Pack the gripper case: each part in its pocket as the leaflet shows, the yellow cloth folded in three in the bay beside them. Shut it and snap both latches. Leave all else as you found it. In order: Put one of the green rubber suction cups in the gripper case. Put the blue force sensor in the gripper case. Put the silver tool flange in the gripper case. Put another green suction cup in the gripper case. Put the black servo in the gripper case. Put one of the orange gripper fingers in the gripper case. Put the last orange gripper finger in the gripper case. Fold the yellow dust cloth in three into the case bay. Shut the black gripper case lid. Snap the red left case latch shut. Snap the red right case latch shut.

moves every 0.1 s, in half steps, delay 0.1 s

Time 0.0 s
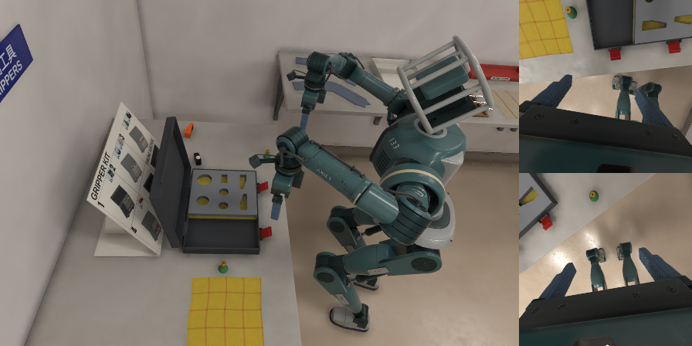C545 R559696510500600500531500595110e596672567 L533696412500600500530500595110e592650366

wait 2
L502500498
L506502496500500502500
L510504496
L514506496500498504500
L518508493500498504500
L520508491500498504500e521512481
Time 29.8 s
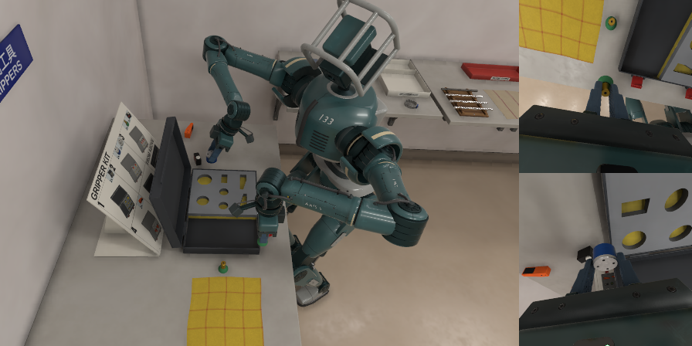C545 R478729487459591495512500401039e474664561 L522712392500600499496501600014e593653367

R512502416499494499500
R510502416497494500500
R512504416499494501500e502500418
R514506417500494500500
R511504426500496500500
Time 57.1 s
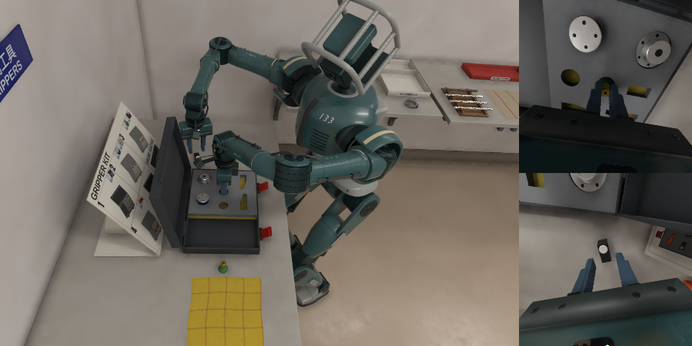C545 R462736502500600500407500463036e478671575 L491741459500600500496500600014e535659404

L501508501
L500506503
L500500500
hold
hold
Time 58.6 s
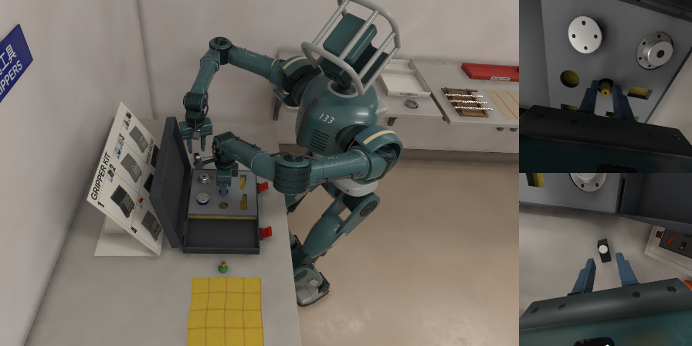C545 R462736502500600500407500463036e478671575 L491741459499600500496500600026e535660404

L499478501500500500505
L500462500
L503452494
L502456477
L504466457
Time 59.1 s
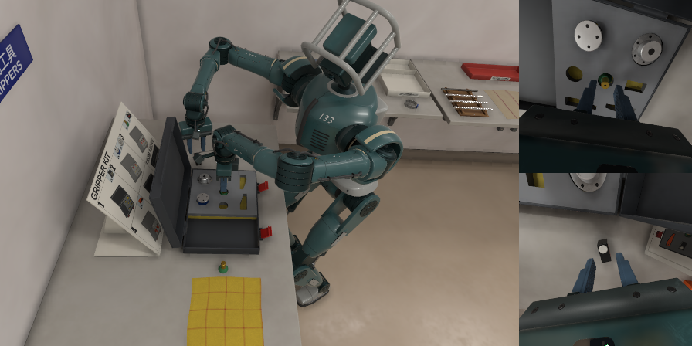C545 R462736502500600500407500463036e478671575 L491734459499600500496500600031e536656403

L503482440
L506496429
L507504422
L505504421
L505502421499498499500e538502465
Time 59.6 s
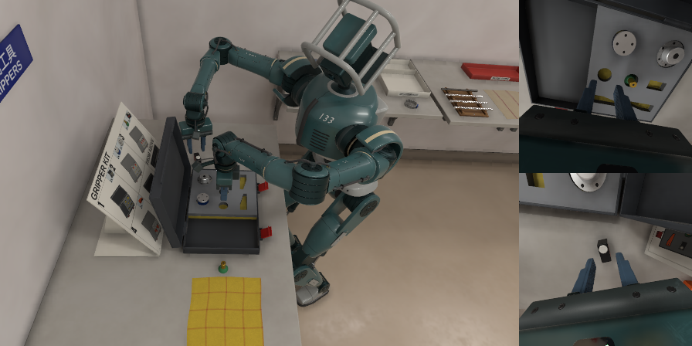C545 R462736502500600500407500463036e478671575 L492729442499600500497500600031e545655392

L507502422
L505500421
L504500419500500500505
L505502421e534504472
L504500422
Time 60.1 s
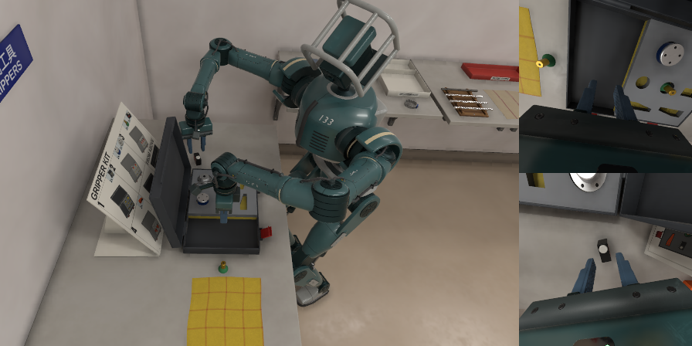C545 R462736502500600500407500463036e478672575 L493730420500600500496500600032e556657381

L504498422
L507502419
L507506422
L507510430e524508486
L504520449500500500503
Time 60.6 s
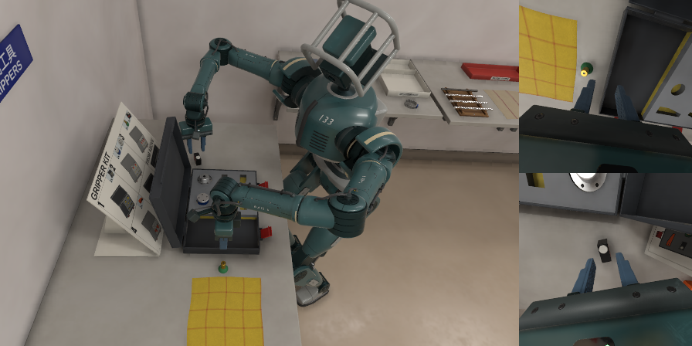C545 R462736502500600500407500463036e478672575 L495730398500600500496500600036e565660375

L502530466
L501530482497500500495
L501524490
L500514497
hold
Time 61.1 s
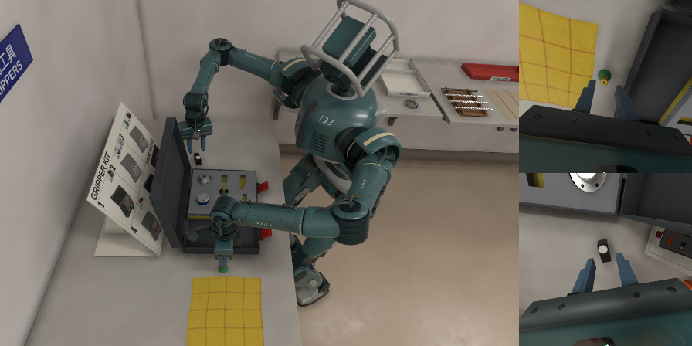C545 R462736502500600500407500463036e478673575 L495737389500600499496501600034e567663373

hold
hold
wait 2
R500504500 L500502500
R500508500500500500503 L501506499500500500503
R500514500 L501512499
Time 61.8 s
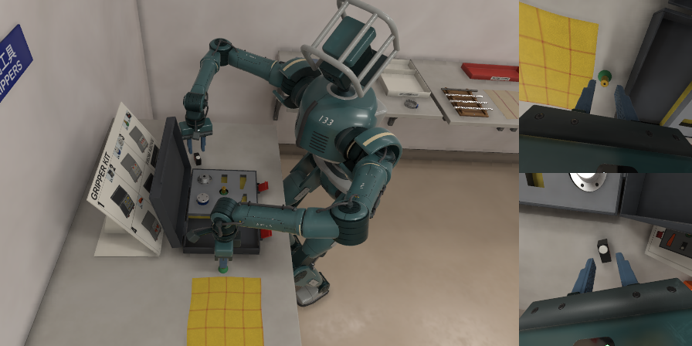C545 R462736502500600500407500463037e478673575 L495738389500600499496501600034e567663373

R501518499500500500494 L501516501503500500494
R501522499 L500520500
R501526499500500500495 L501520499
R500524500 L501520499500502500500
R500520500 L500516500500502500497
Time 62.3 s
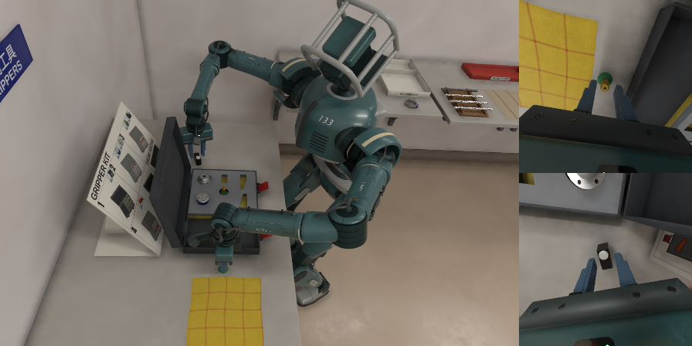C545 R463742501500600500407500463032e478675575 L496742389500600500496500600031e566666373

R501516501 L500510500
R501510499 L500508500
hold
R500500500
R500500500500500500494 L500500500500500500494
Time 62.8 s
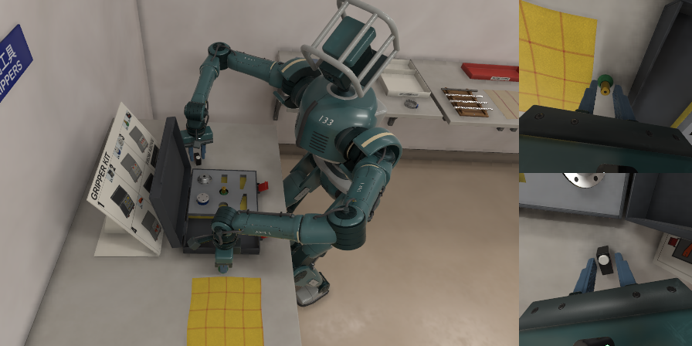C545 R463745501500600500407500463032e477676574 L496745389500600500497500600028e566667373

R500500500
R500500500500500500494 L500500500500500500494
hold
R500500500500500500494 L500500500500500500494
hold
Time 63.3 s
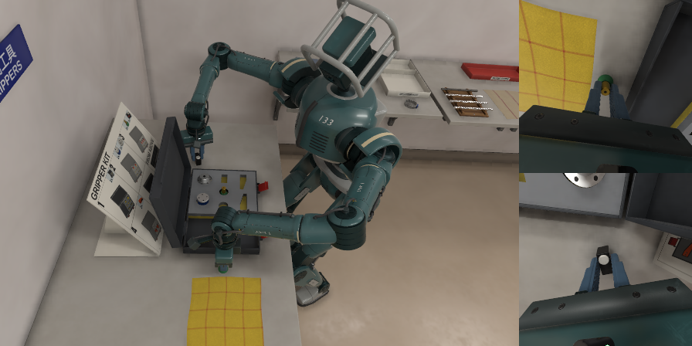C545 R463745501500600500407500463019e477676574 L496745389500600500497500600015e566667373

hold
hold
R500500500500500500494 L500500500500500500495
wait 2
L500490500
L500480500e501484501
L500464500
L500452500
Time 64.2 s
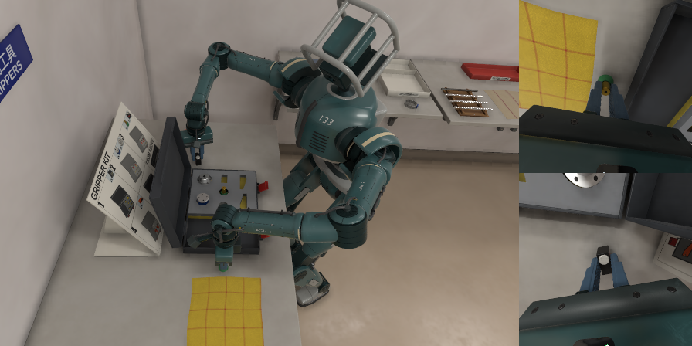C545 R463745501500600500407500463019e477676574 L496743389500600500497500600014e566666373

L499446504
L498446514500498500500
L498460531
L496476545
L494490560e478484515
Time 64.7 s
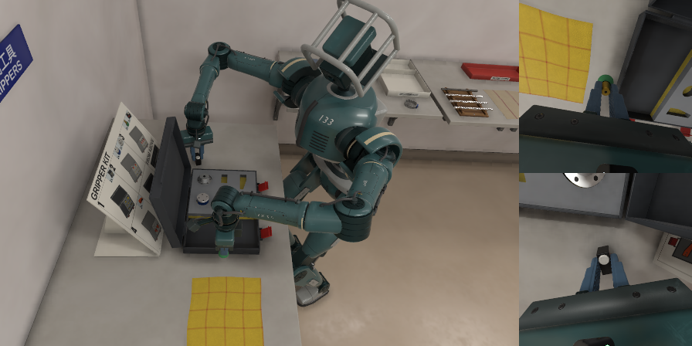C545 R463745501500600500407500463019e477676574 L496729394500600500496500600014e567660373

L491498568
L494502571
L496502572
L496500572e468490525
L494502574
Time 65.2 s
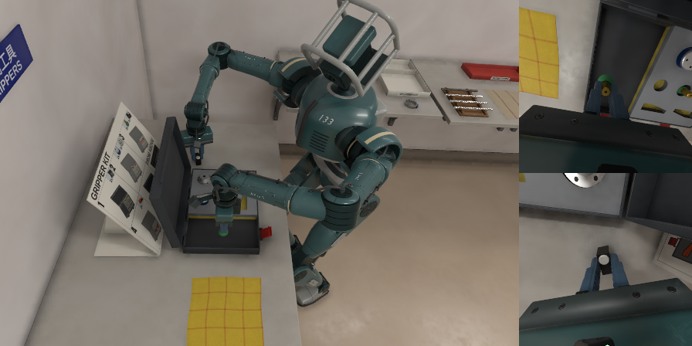C545 R463745501500600500407500463019e477676574 L494729413500600500496500600014e560658378

L493502572
L493500572
L491500571
L491502571e463492537
L494502563
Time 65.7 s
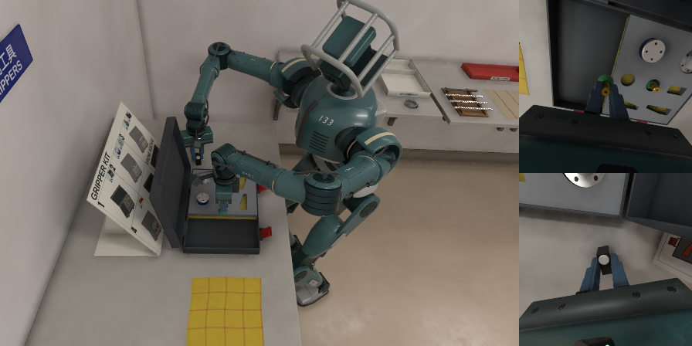C545 R463745501500600500407500463019e477676574 L492729433500600500496500600014e550656386

L496502551
L499502537
L498502526
L499500513
L500500503
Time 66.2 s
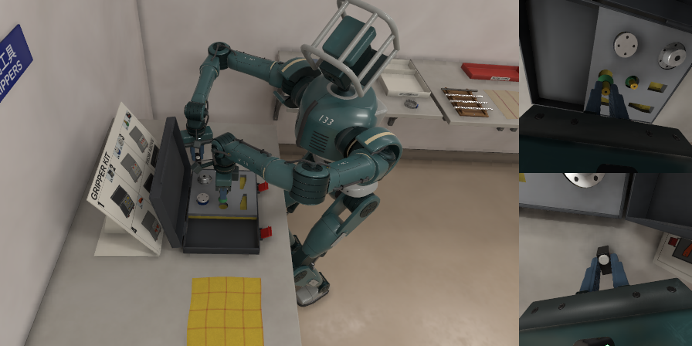C545 R463745501500600500407500463019e477676574 L491730444500600500496500600014e544655393

hold
hold
L501504499
L503510500
L503514500
L501518499
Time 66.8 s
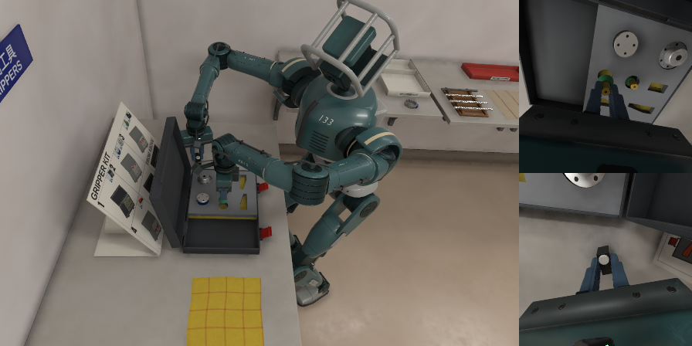C545 R463745501500600500407500463019e477676574 L492731444500600500496500600014e544656393

L501518499
L503518500
L501516501
L499512501
hold
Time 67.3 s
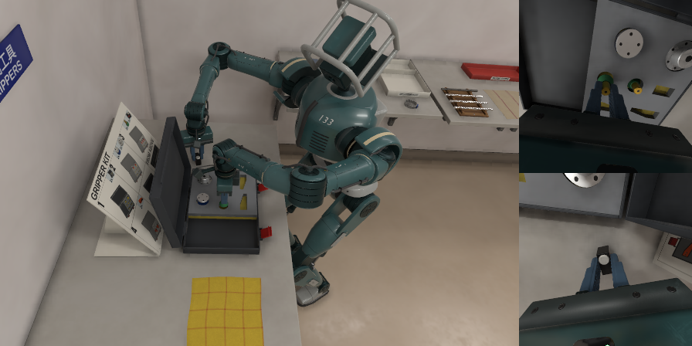C545 R463745501500600500407500463019e477676574 L492736444500600500496500600014e543658393

L499502499
hold
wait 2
L500502500
L500506500
L500506500
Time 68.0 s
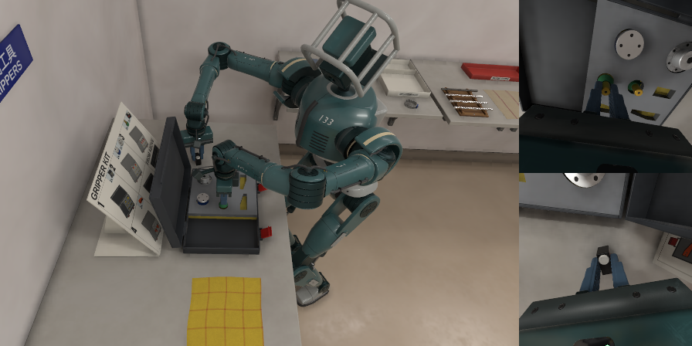C545 R463745501500600500407500463019e477676574 L492737444500600500496500600014e543659393

L500506500
L500508500
L503508500
L503506500e499496504
L500506500
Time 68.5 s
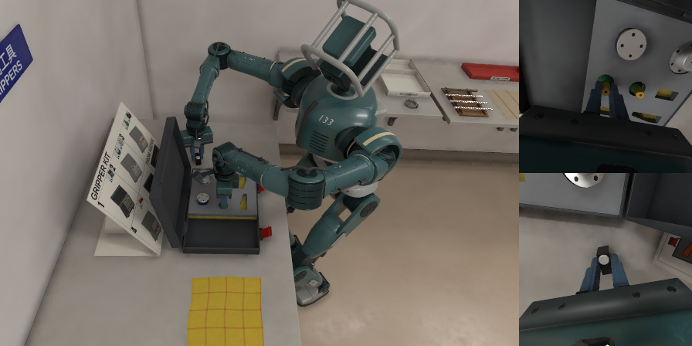C545 R463745501500600500407500463019e477676574 L492739444500600500496500600014e542660393

L499506501
L500506500
L500506500
L501506501
L500508500
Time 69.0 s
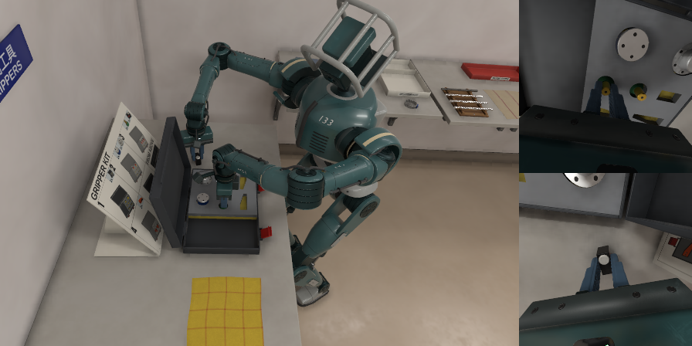C545 R463745501500600500407500463019e477676574 L492741444500600500496500600014e542660394

L501508499
hold
L500500500
hold
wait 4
L500500500500500500515
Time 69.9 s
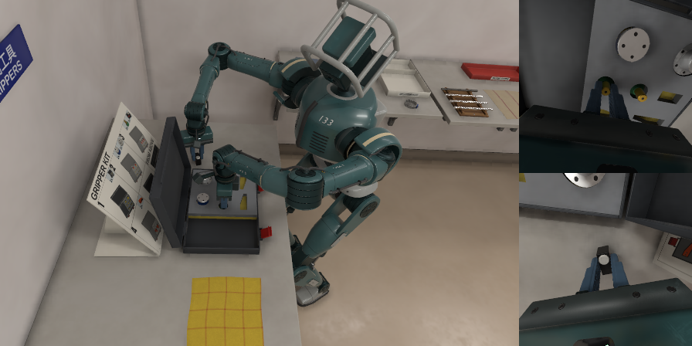C545 R463745501500600500407500463019e477676574 L492741444500600500496500600014e542661394

L500500500500500500512
hold
hold
hold
hold
R500488500 L500494500
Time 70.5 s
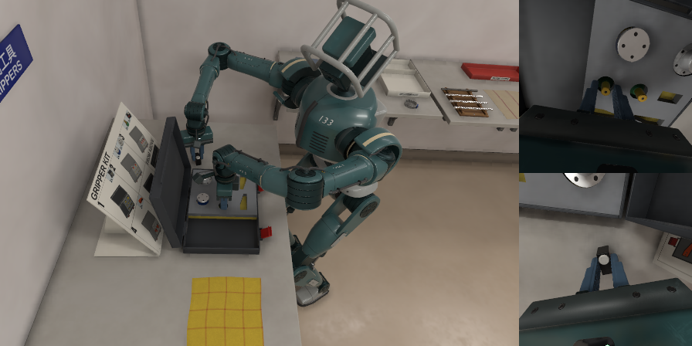C545 R463745501500600500407500463019e477676574 L492741444500600500496500600026e542661394

R500472500 L500488500
R500454503 L500482500
R503444503500498500500 L500476500
R515446498500490500500 L500468500
R532456495500482500500 L501464499499500499505
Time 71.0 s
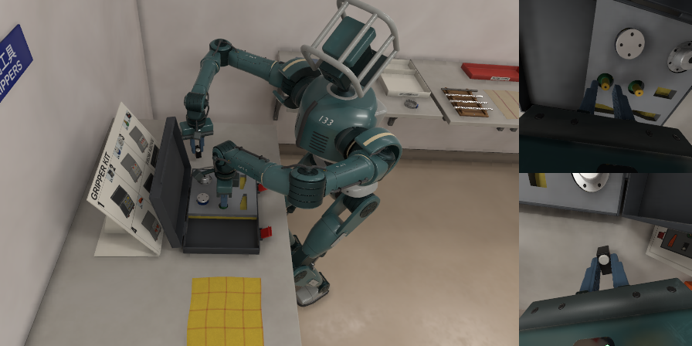C545 R463735502500600500408500462019e478673576 L492737444500600500496500600026e543659393

R551476492501474499500 L501462499
R560492491501470499500 L500462500
R563498490500468500500 L500466494
R559498492500466500500 L502472489
R546498488499466499500 L504478484
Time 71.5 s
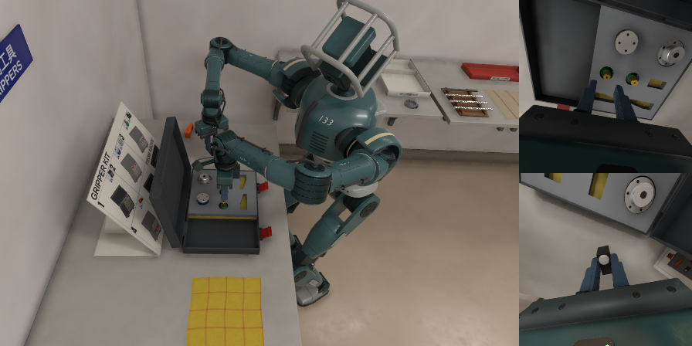C545 R478730499500600500421500439019e478671575 L492727443500600500496500600031e545654393

R533500485499466499500e494492483 L506482481499498501500e517484491
R519500485500466500500 L510488474
R509498487500468500500 L513492468500498500505
R505500488501468499500 L511494464500496500500
R504500487500466500500 L511492464500496500500
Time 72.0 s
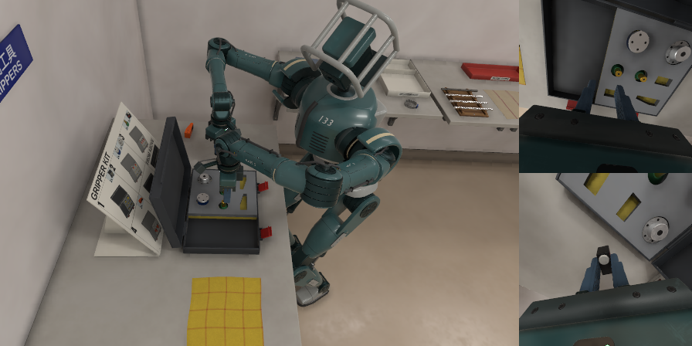C545 R485730496500600500445500417019e477670571 L495723436499600499494500600036e550652389

R504500487500466500500 L511494464500496500500
R504500487500468500500 L510494466
R504500487500468500500 L511494464499496499500
R505500486500468500500 L513494463e523494484
R505500486500468500500 L514496464500496500505
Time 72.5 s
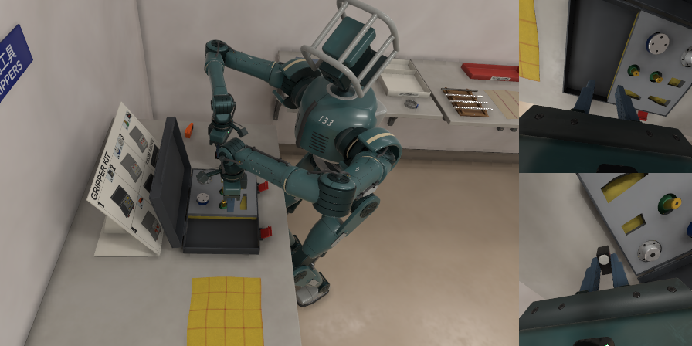C545 R487730492500600500474500403019e475671567 L498721426500600499490501600036e557652383

R505500486499466501500 L513498466500496500504
R504498487500466500500 L511496464
R504498487500468500500 L511494464500498500500
R505500488500468500500 L511494467500496500500
R505500488500466500500 L511494467500496500503
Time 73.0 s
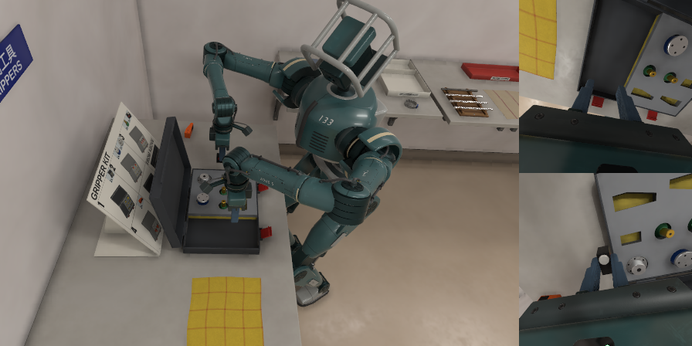C545 R488730489500600500506500400019e474671563 L501720416500600499487501599040e564652378

R505500488500466500500 L510492466500496500500
R504500487500466500500 L511492464e525496491
R504500487500468500500e497494489 L511492464500496500500
R505500488499468499500 L511492464500496500503
R505500488500466500500 L513494463500496500500
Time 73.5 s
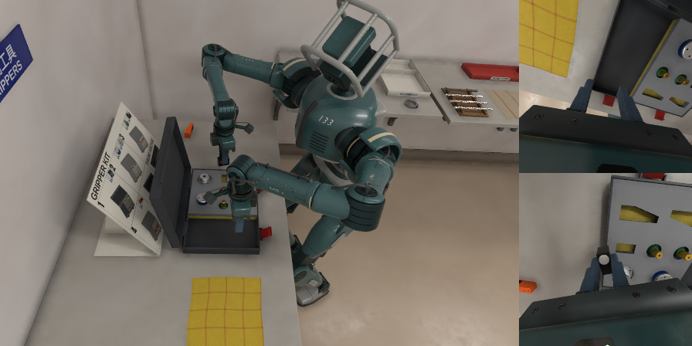C545 R489730486500600500538500407019e473671559 L504717406499600499484500599046e571652374

R505502488500466500500 L513496463
R502500489500468500500 L511494464499498499500
R501500490500468500500 L513494466499496499503
R502500491500468500500 L513494466500496500500
R502498491500468500500 L514494464500496500500
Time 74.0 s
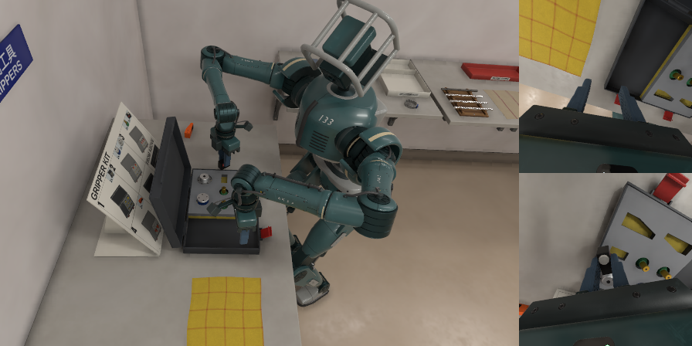C545 R490730483500600500565500424019e472671556 L508716396500600499481501598049e577653371

R500498492500466500500 L514496467500496500500
R500500492500466500500 L516498468500496500500
R501500490500466500500 L517500467500496500500
R501500490500468500500 L519500468500496500504
R500500492500468500500 L521500468500496500500
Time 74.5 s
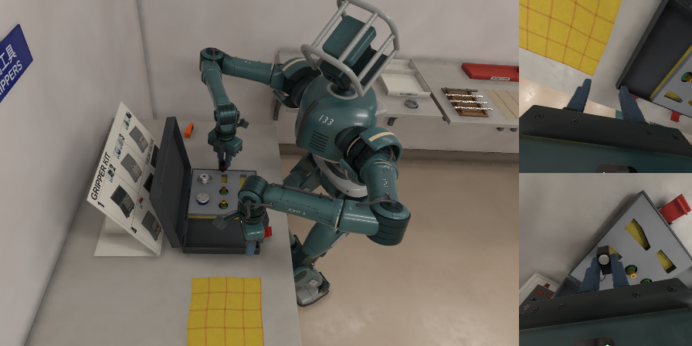C545 R490730480500600500586500449019e472671553 L512715387500600500477500597050e584655369

R500500492500466500500 L523498469500496500497
R501500490500466500500e500494492 L523500469499496499500e527500498
R501502490500468500500 L521500468499496499500
R500500492500468500500 L520498470500496500500
R500500492500468500500 L520500470500496500500
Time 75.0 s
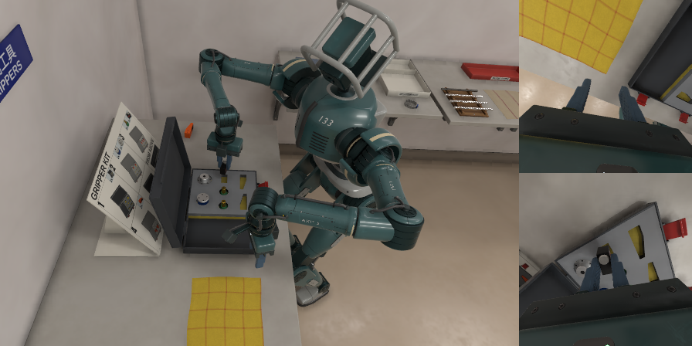C545 R490730478500600501598500479019e471671550 L518715378500600499473501596050e592656367

R501500493500472500500 L519500474500496500500
R501500493500476500500 L515500478
R500500494499482499500 L511500483500498500500
R500500497499488499500 L508502488
hold
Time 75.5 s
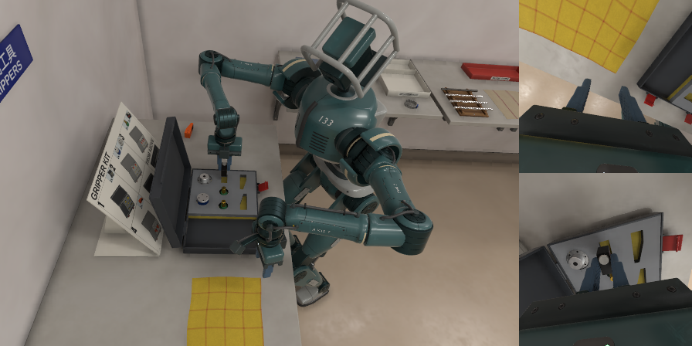C545 R490730476500600500600500502019e471672548 L522715372500600500471500596050e597659366

R501500499 L501500499
hold
R500500500
hold
R500504500
R500510500
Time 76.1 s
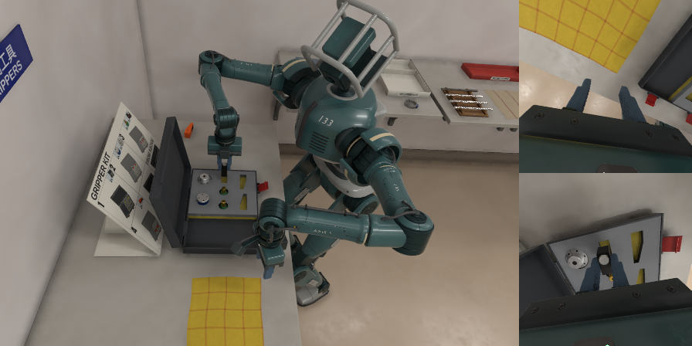C545 R490730476500600500600500503019e471672548 L523715372500600499471500596050e598659366

R503516500
R503518500
R500518500
R500516500
R500514500
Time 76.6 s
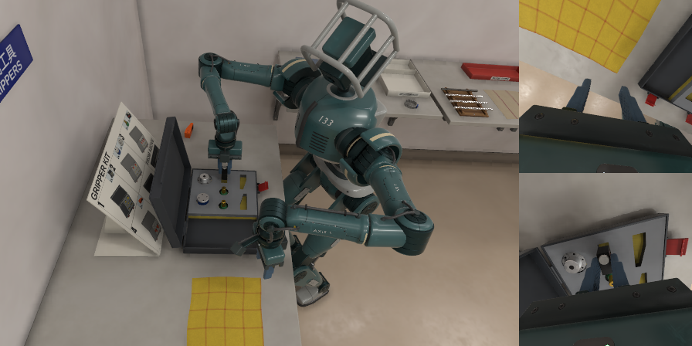C545 R490734476500600500600500503019e471674548 L523715372500600499471500596050e598659366

R500510500
hold
hold
R500500500
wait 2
R500502500
R500506500
R501508499
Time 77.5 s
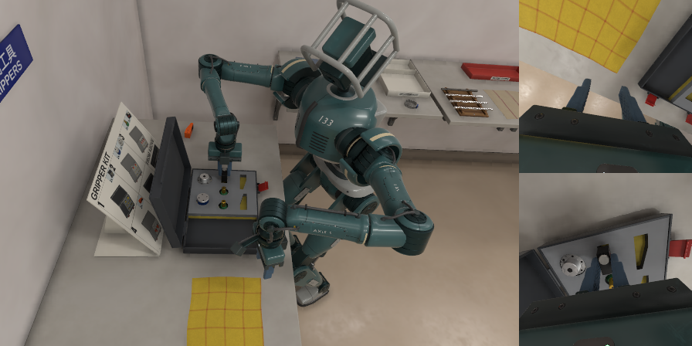C545 R491737476500600500600500503019e471675548 L523715372500600499471500596050e598659366

R501506499
R500506500
R500506500
R500506500
R500506500
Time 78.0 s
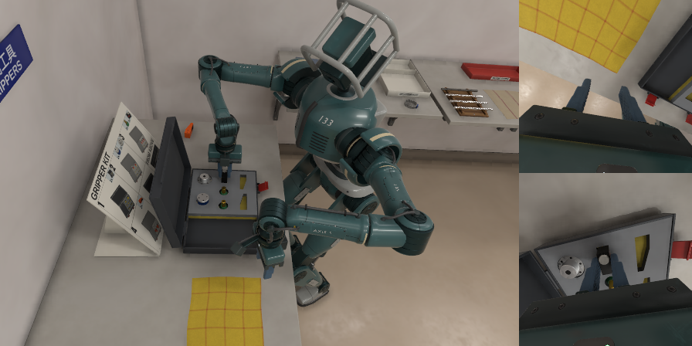C545 R491739476500600500600500503019e471676548 L523715372500600499471500596050e598659366

R499506501
R499506501
R500506500
R500506500
R500508500
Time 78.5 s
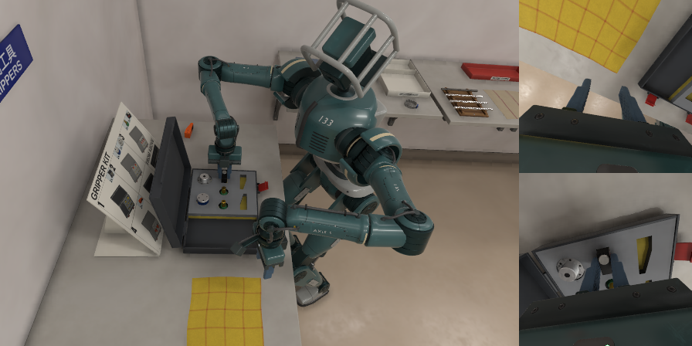C545 R490741476500600500600500503019e471677548 L523715372500600499471500596050e598659366

R500508500
R500500500
hold
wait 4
R500500500500500500514
R500500500500500500511
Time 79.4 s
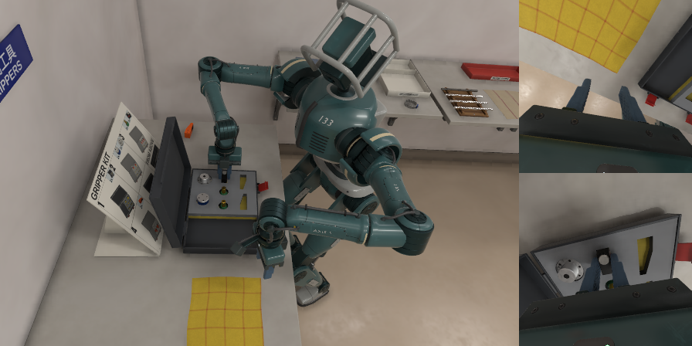C545 R490741476500600500600500503019e471678548 L523715372500600499471500596050e598659366

hold
hold
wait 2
R500490500
R500476500501498501505
R500462503
